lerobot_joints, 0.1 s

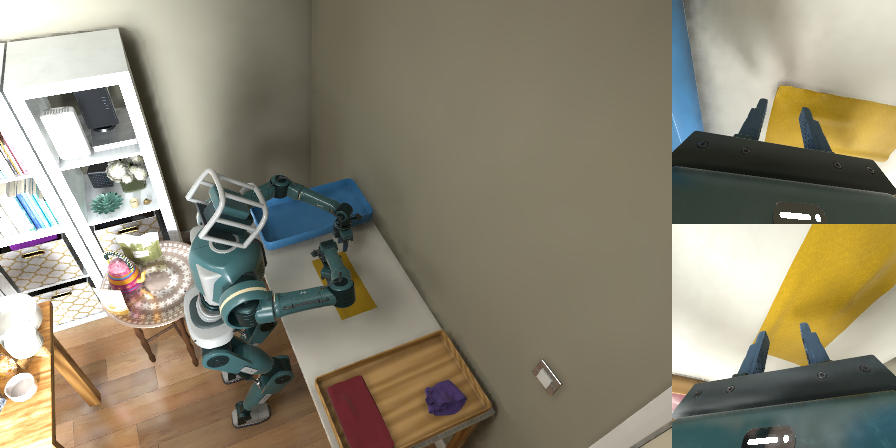R joints 97 14 -112 98 -94 75 -50, 435 -35 847, 11 -12 -99, 71 71 -1, 44. L joints 79 29 -90 73 -95 80 46, 552 161 827, 0 -5 -100, 4 -100 5, 45. Torso joints 356. Base. Camera -38 -1085 2451, 27 62 -73, 93 -36 4
{"right_j1.pos": 96.7, "right_j2.pos": 13.7, "right_j3.pos": -112.0, "right_j4.pos": 98.0, "right_j5.pos": -93.7, "right_j6.pos": 75.2, "right_j7.pos": -50.2, "right_grip.pos": 40, "left_j1.pos": 79.2, "left_j2.pos": 29.4, "left_j3.pos": -90.1, "left_j4.pos": 73.2, "left_j5.pos": -95.4, "left_j6.pos": 80.1, "left_j7.pos": 46.4, "left_grip.pos": 41, "t1.pos": 355.7, "forward.pos": 0.0, "left.pos": 0.0, "turn_left.pos": 0.0}

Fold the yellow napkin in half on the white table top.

{"right_j1.pos": 96.6, "right_j2.pos": 10.1, "right_j3.pos": -111.9, "right_j4.pos": 98.4, "right_j5.pos": -95.4, "right_j6.pos": 75.0, "right_j7.pos": -54.7, "right_grip.pos": 40, "left_j1.pos": 79.2, "left_j2.pos": 29.4, "left_j3.pos": -90.1, "left_j4.pos": 73.1, "left_j5.pos": -95.4, "left_j6.pos": 80.1, "left_j7.pos": 46.3, "left_grip.pos": 41, "t1.pos": 355.8, "forward.pos": 0.0, "left.pos": -0.1, "turn_left.pos": 0.0}
